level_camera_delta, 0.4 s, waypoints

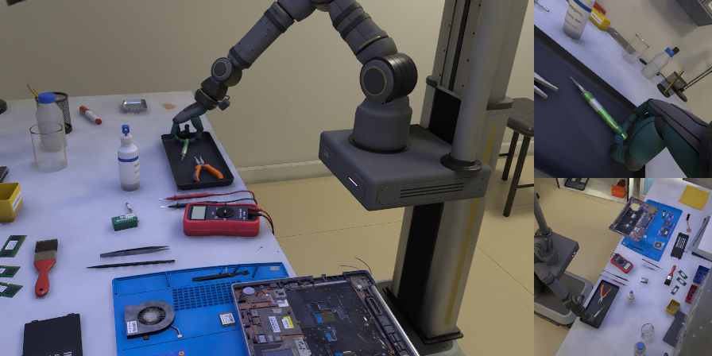R -191 551 1295, 1 100 -7, -99 0 -13, 1, tips 17 29 90, 16 48 91, 5 38 53. Camera 552, 2 44 90, 100 -4 0

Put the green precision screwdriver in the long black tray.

R500500500500500500505t500496500i500503499m500500501
